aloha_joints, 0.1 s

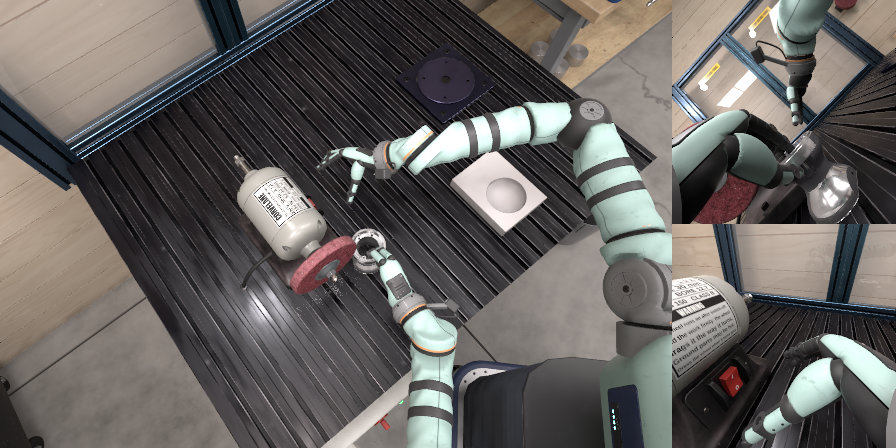R joints 36 91 -29 98 71 -41 107, 606 -448 101, 50 49 -72, 70 -71 0, 81, tips 14 -10 103, 18 90 104, 3 90 105. L joints 100 6 -91 78 3 -47 119, 503 -298 74, 43 -55 -72, -44 57 -70, 13, tips 13 -27 105, 18 -55 106, 4 -51 106. Torso joints 190. Camera 508 -28 943, 9 -36 -93, -99 -12 -5
[1.737, 0.105, -1.582, 1.361, 0.056, -0.821, 2.080, 0.16, 0.013, -0.027, 0.105, 0.018, -0.055, 0.106, 0.004, -0.051, 0.106, 0.634, 1.581, -0.499, 1.714, 1.236, -0.719, 1.862, 1.00, 0.014, -0.010, 0.103, 0.018, 0.090, 0.104, 0.003, 0.090, 0.105, 0.190]

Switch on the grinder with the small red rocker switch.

[1.737, 0.104, -1.582, 1.360, 0.055, -0.820, 2.080, 0.00, 0.013, -0.028, 0.104, 0.018, -0.054, 0.106, 0.004, -0.046, 0.105, 0.634, 1.581, -0.499, 1.713, 1.237, -0.719, 1.861, 0.80, 0.063, 0.039, 0.092, 0.020, 0.111, 0.092, 0.003, 0.110, 0.100, 0.190]
